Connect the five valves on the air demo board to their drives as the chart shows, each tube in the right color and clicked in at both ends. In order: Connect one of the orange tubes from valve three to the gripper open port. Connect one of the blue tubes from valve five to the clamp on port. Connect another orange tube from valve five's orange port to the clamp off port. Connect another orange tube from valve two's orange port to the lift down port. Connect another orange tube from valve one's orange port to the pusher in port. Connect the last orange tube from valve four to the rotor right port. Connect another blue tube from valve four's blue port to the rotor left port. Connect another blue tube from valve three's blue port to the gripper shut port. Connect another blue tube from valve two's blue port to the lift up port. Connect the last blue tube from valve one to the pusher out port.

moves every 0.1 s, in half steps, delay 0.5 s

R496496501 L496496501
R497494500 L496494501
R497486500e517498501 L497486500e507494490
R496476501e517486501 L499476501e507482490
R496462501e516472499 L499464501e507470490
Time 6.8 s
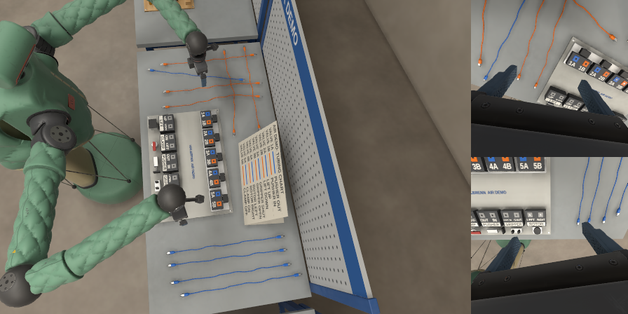C572 R463785290500600500535500406110e354743228 L476797447500600500535500406110e399758546

R496454501e517468501 L496456501e509464492
R496446501e518464499 L496446501e507458490
R497438503e520464501 L496438501e509454489
R499442501e520464501 L497444500e509458489
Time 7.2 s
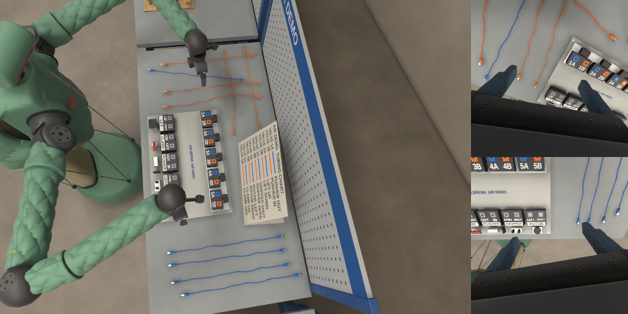C572 R463783290500600500535500406110e354743228 L476796446500600500535500406110e399757546

R499448501e517464501 L499450501e509458489
R497456500e517466501 L497456503e507462490
R496456501e517468501 L497456503e507464490
R496456501e517468501 L496456501e509466489
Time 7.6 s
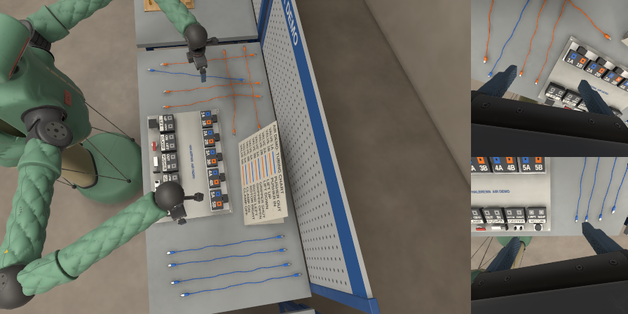C572 R463774290500600500535500406110e353735228 L476786447500600500535500406110e399749546

R496456501e517468501 L496456501e509466489
R496456501e518470499 L496458501e509464489
R496454501e518468499 L497456500e509462489
R497452503e518466499 L497452500e509462489
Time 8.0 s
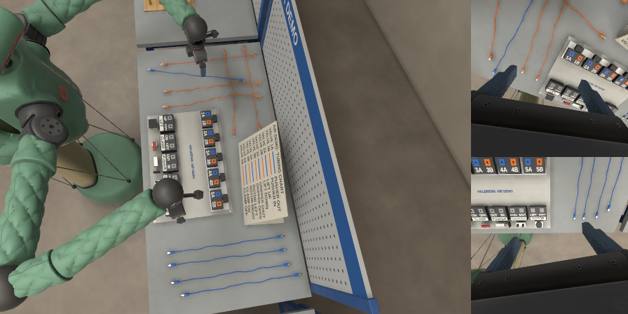C572 R463764290500600500535500406110e354726228 L476776447500600500535500406110e399739546

R497454503e517464501 L496454501e509462489
R496454501e517468501 L497456503e507464490
R496456501e517470501 L497458503e509466489
R497460500e518472499 L496460501e509468489
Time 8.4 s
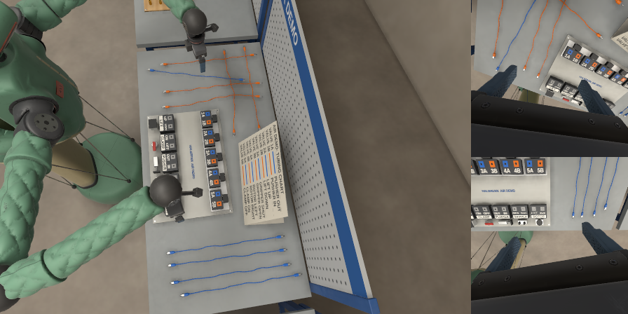C572 R463756290500600500535500406110e354717228 L476768447500600500535500406110e399731546

R497458500e518470499 L496458501e509464489
R496456501e518468499 L497456500e509464489
R496452501e520466501 L496454501e509462489
R496452501e520466501 L496452501e509462489
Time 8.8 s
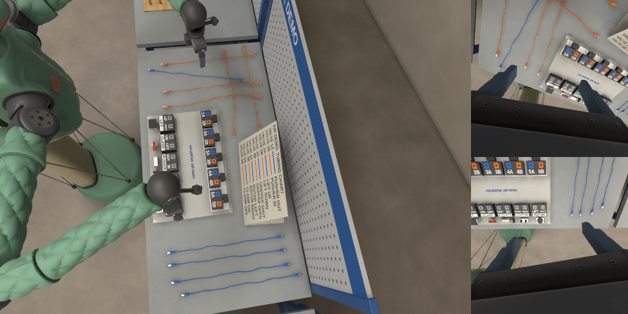C572 R463747290500600500535500406110e354708228 L476759447500600500535500406110e399722546

R496456501e520466501 L497456503e509462489
R497466503e517466501 L496466501e510468490
R497478503e518480499 L496480501e510480490
R496490501
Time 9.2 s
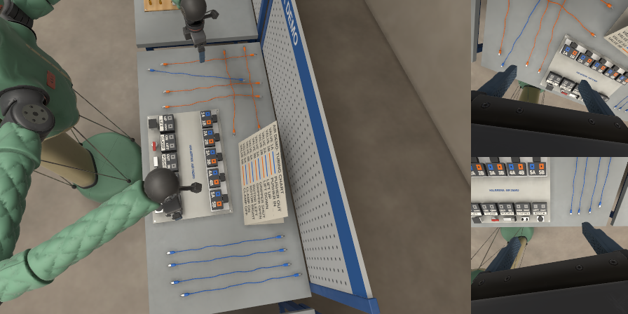C572 R463739290500600500535500406110e353700228 L476751446500600500535500406110e399714546

L499496501
hold
hold
hold
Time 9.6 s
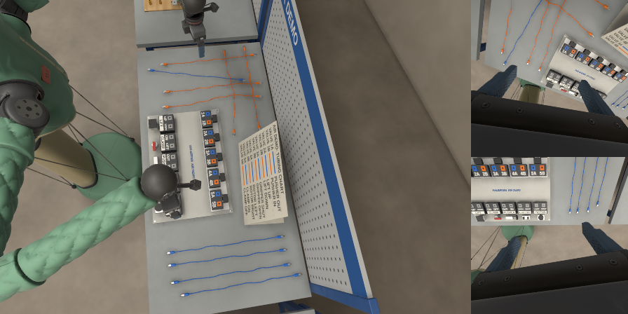C572 R463732290500600500535500406110e353691228 L476744447500600500535500406110e399705547

B501500499
B505502492
B513506479
B521509465
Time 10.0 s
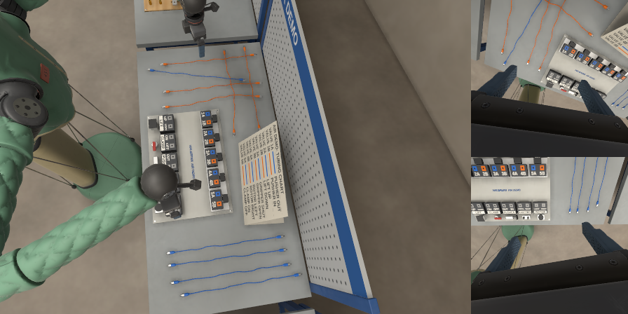C572 R464731290500600500535500406110e353690227 L477744446500600500535500406110e399704547

B527511457
B531512452
B530512453
B527511456
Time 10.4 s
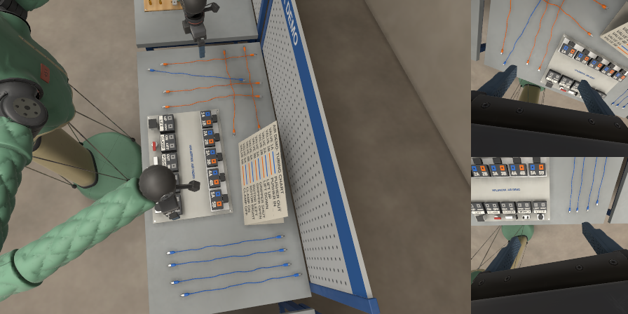C572 R462731288500600500534500406110e353690228 L478743445500600500534500406110e401704546

B521509466
B512505480
hold
hold
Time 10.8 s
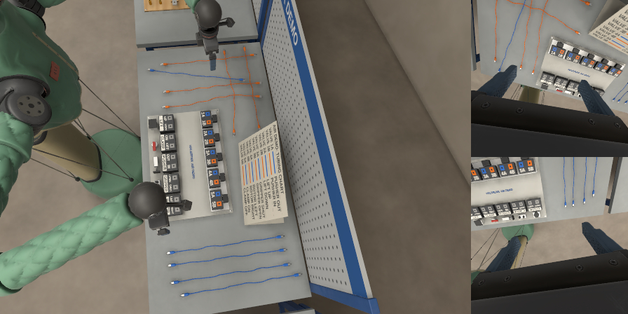C572 R457731277500600500522500402110e341690229 L491744430499600500522500402110e425705541

hold
hold
hold
hold
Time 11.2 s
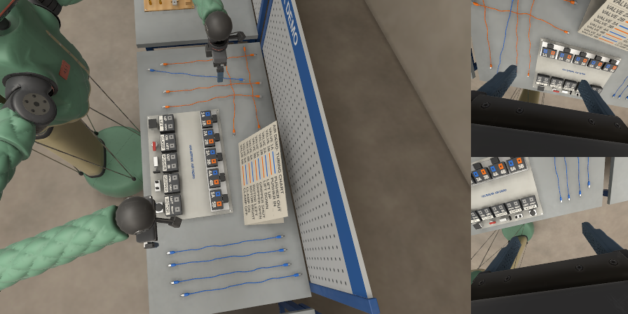C572 R451731269500600500514500401110e329689233 L498744419500600500514500401110e444704534

hold
hold
hold
R494496503 L494496503
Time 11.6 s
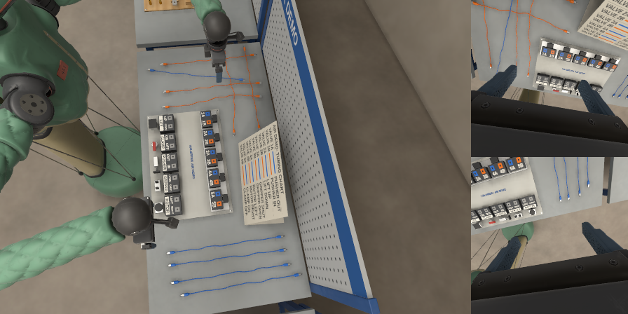C572 R450731269500600500514500401110e330690232 L497743419500600500514500401110e444704534

R500500506501500499500
R505504514506500497500
R511508523510502496500
R515510533516502493500e524520494 L499498501
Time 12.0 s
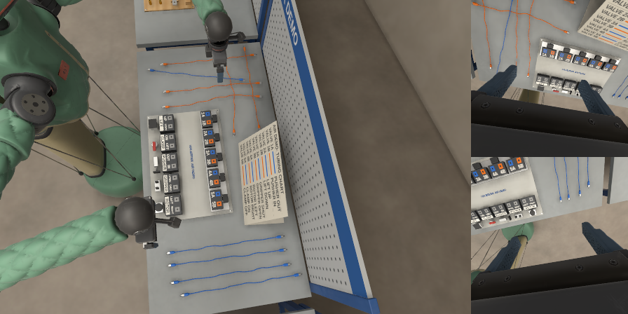C572 R451731269500600500514500401110e329690232 L498744419500600500514500401110e444704534

R519512543520502492500e526522492
R521512552524504491500e527528491
R524514560529506490500e530534491
R528512567534506490500e530534491
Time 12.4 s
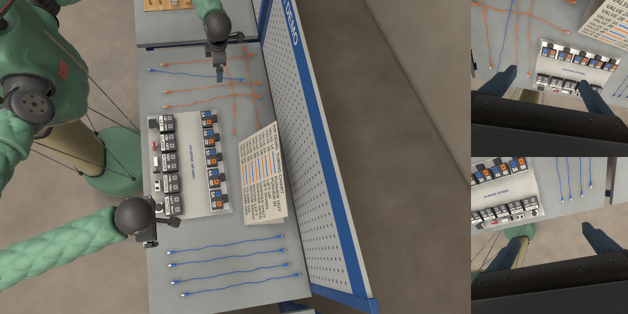C572 R451732271501600503514503401110e330690232 L497744419500600500514500401110e444704534

R533510579539508488500
R538506585541512489500
R541500590547514489500
R543492592551516490500
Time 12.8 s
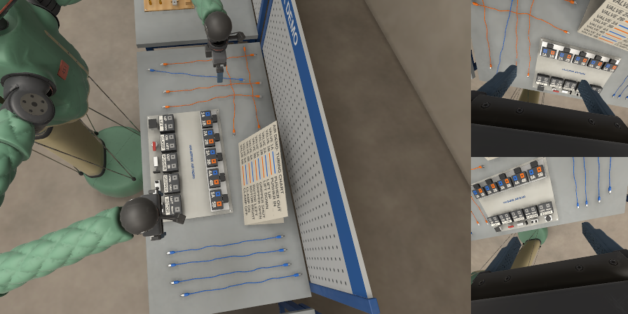C572 R456735279506598517511516402110e332693231 L497744419500600500514500401110e444704534

R544484593554518493500
R548478595557522493500
R551470589560526496500
R554462587562528499500
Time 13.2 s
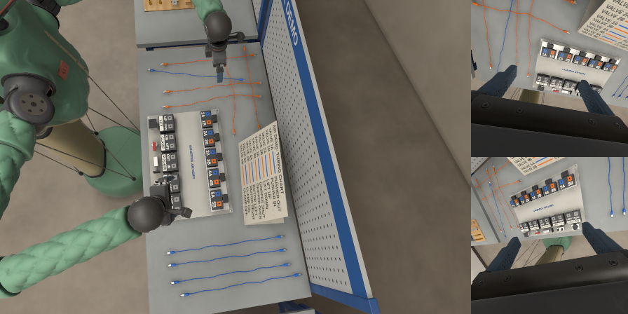C572 R464738295516589542507541409110e335699230 L497744419500600500514500401110e444704534

R557458578565530505500
R562458568565532508500
R565458557563536512500
R566460547565538516500
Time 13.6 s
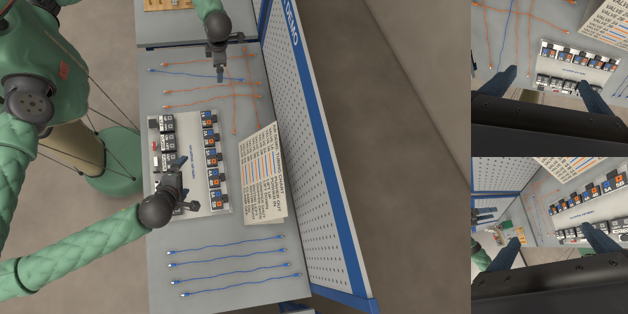C572 R474735313528567569499572431110e340707228 L497744419500600500514500401110e444704534

R567468536563538520500
R570476525562538524500
R572490518561540530500
R570504511557540534500
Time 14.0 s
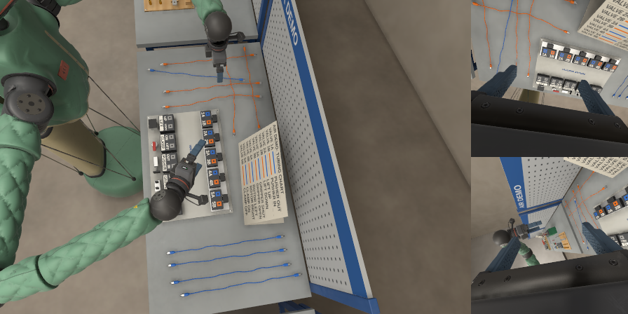C572 R487728328543533584484594471110e348714227 L497744419500600500514500401110e444704534

R568518508554540537500
R564532503551542540500
R557546502545540542500e563538515
R548560501541538544500e562530516 Le506502486
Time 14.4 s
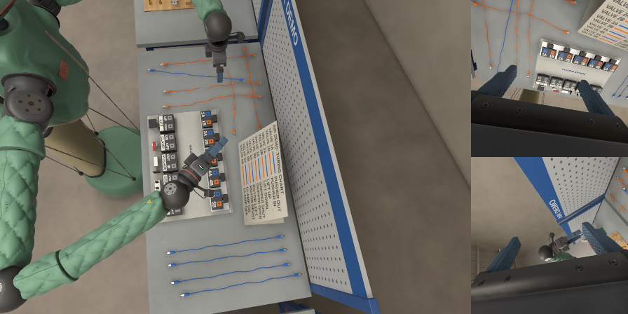C572 R502722334562505578468593519110e357721228 L497744419500600500514500401110e444704534

R538570503537538545500
R531584507535540549500
R522590512531538550500
R510590510524532546500e559520522
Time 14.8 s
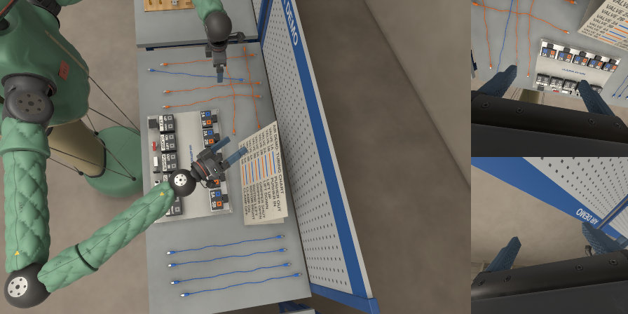C572 R516728335581498558458567561110e367729229 L498744419500600500514500401110e444704534

R500588511520530544500
R490580512514528541500
R481582515511526541500
R476574515507524540500e546514520
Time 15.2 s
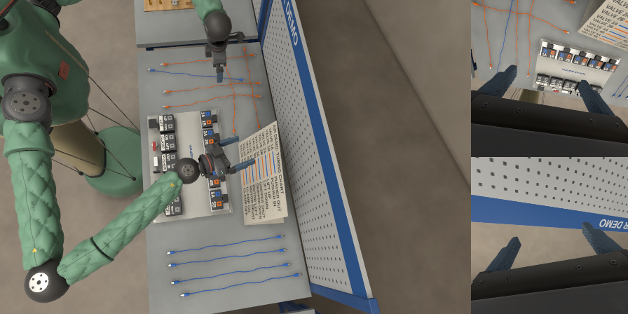C572 R524743335592514538460535585110e376734232 L497743419500600500514500401110e444704534

R473566515505522537500e545506518
R471560513503520533500
R471552513502516528500
R471542510502514526500
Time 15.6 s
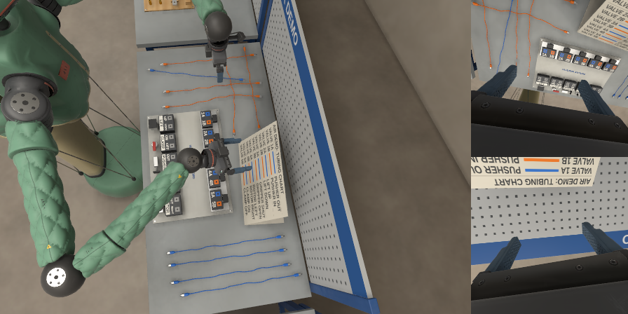C572 R524761337590538522472512595110e385737235 L498744419500600500514500401110e444704534

R473536509501510521500
R476526506499508517500e526500514
R480518505498508513500
R486510505498506510500
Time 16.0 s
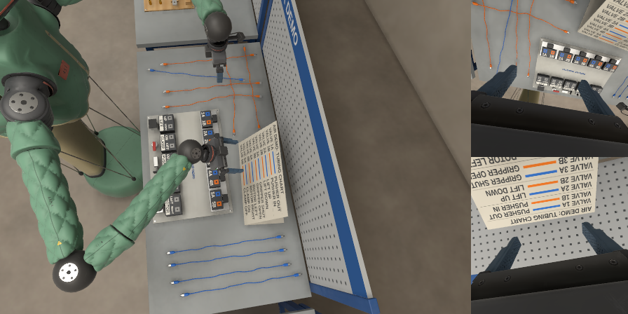C572 R519776340581558511485502599110e392738238 L497744419500600500514500401110e444704534

hold
hold
hold
hold
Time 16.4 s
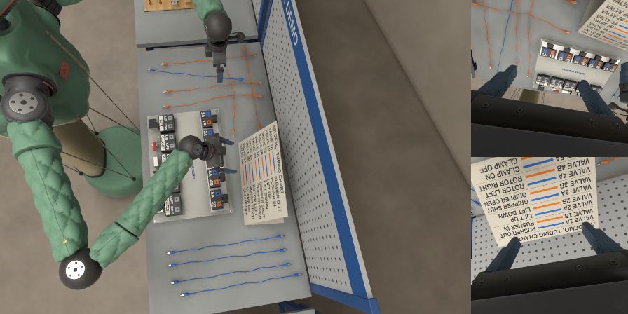C572 R515783341573569506492500600110e395739239 L497744419500600500514500401110e444704534

hold
R496496504
R496494504
R496494504
hold
R496496501
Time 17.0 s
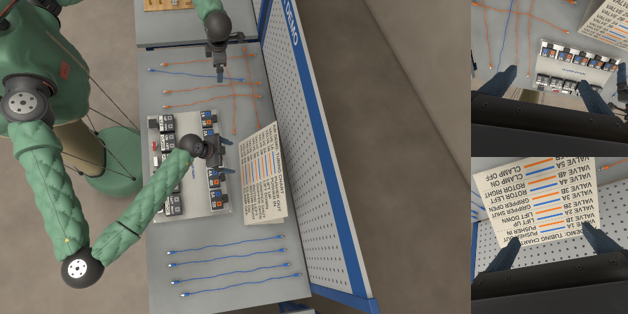C572 R514784342570571505494500600110e397739240 L497744419500600500514500401110e444704534

hold
R497496503500500500460 L496496501500500500460
R500496514500500500460 L491496505500500500460
R505496528500500500460 L484498509500500500460
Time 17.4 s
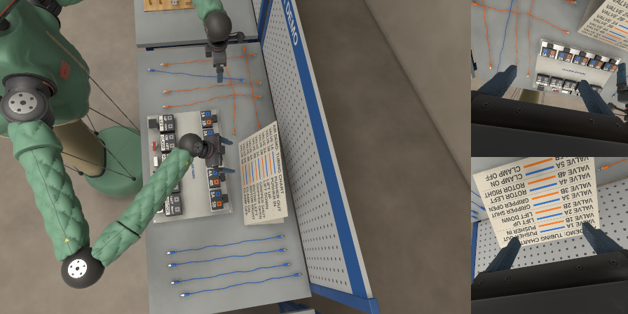C572 R513784342570571505494500600110e397739240 L497744419500600500514500401110e444704534

R511496550500500500460 L473498518499500501460
R518498571500500500462 L461500523499500501470
R524502596 L450508531498500504500
R531508614 L440518535500500508500
R533518623 L435532539498500513500
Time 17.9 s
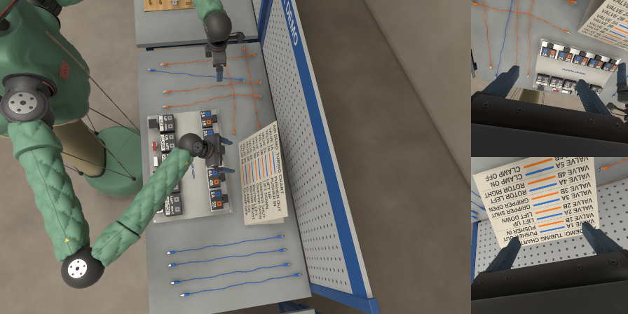C572 R513784342570571505494500600100e397739240 L497744419500600500514500401091e444704534

R534526624 L432548536498500516500
R534534624 L430564536498500518500e489552535
R533540620 L431574535497500520500e486556538
R530544617 L434580535497500520500e485560536
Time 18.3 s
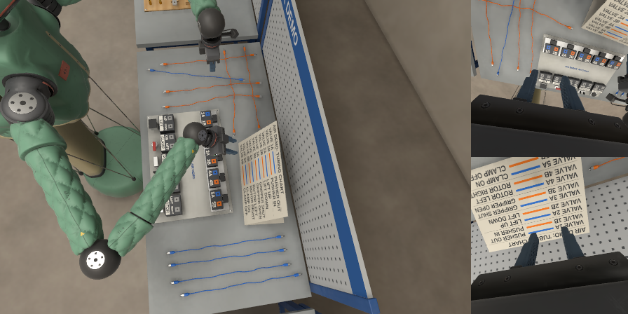C572 R518784356570571505493500600040e410743248 L490744423498600500514500401040e441705540

R530546620 L432586536498500521500e483566535
R532544618 L434586535496500523500
R532548616 L435590536496500523500
R532548616 L437590535496502523500
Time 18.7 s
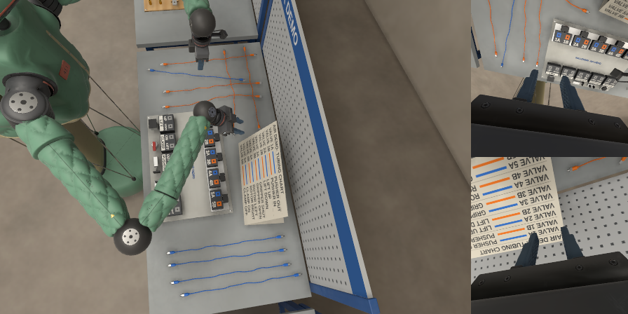C572 R526790380570571505493500600040e431750265 L477754431488599499514500401040e438712549

R532550618 L435592533496502523500
R530548617 L438592534496500523500e474570528
R529548615 L437596535496500523500e471566527
R529548615 L438596534498500521500
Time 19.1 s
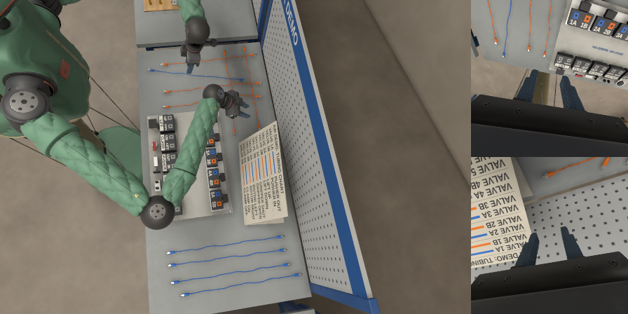C572 R533800405570571505494500600040e446758285 L464772438474596497514500401040e433724558

R529552615 L438598534498500521500
R530552617 L440598532496500523500
R529552613 L441596531495500521500
R527552604 L445594529497500520500
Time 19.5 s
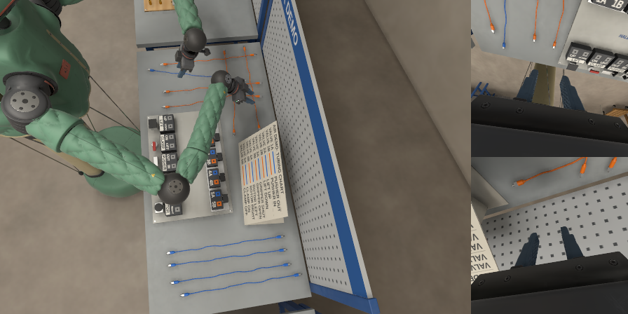C572 R541811428570571504494500600040e457765308 L452792445459591495513500401040e428738565

R524552598 L448594527498500521500e474558508
R520552577 L458586520498500518500e482550501
R515550557 L467576512500500514500
R509550533 L479566506498502510500
